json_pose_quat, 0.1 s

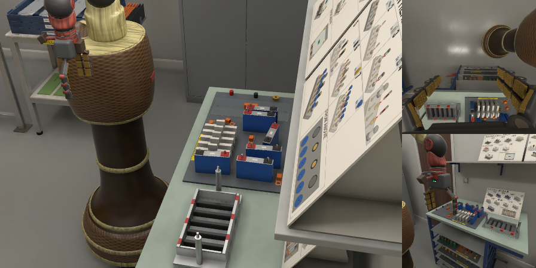R 101 -501 331, 0 0 -100, 0 100 0, 132. Base. Camera 749 -1777 1136, -16 79 -59, 99 16 -4
{"arm": {"position": [0.101, -0.501, 0.331], "rotation": [0.001, 0.000, -1.000, 0.001], "gripper": 0.132}, "base": [0.000, 0.000, 0.000]}

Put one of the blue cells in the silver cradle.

{"base": [0.004, -0.023, 0.000]}
